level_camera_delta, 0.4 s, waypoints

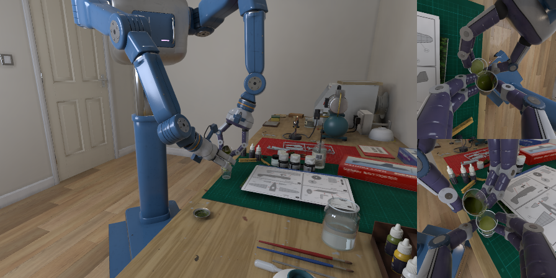R 56 288 762, 64 60 49, 61 0 -79, 26, tips 0 -21 144, 12 22 146, -12 20 146. L 66 251 794, -37 93 -4, -88 -33 35, 26, tips 0 22 145, 12 -23 146, -12 -20 145. Camera 1086, 0 26 97, 100 0 0

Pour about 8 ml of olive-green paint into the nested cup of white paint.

R500503501500500500485t500514495i500487496m500492498 L501499503472500503485t500490497i500510497m500506498
